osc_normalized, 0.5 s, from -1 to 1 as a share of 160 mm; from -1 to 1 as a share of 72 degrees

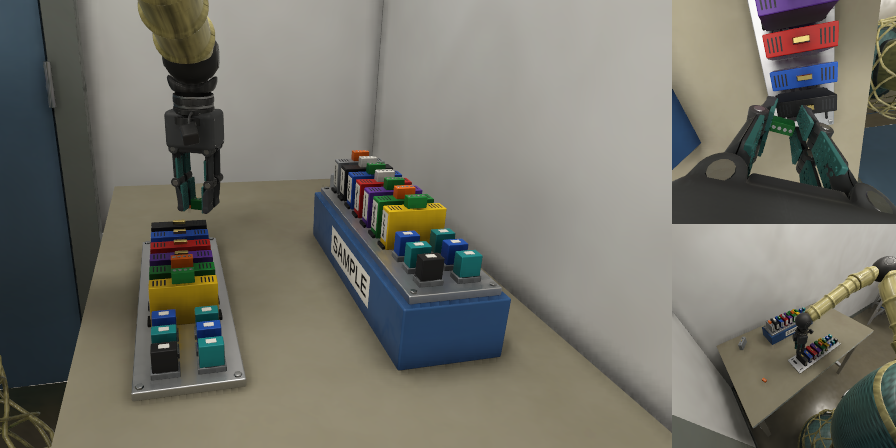R 553 -20 116, 1 1 -100, -91 41 0, 29. Base. Camera 542 -950 435, 24 90 -37, 97 -24 5

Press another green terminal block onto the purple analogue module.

[-0.137, -0.637, -0.004, 0.002, 0.003, 0.246, 1.00, 0.000, 0.000, 0.000]
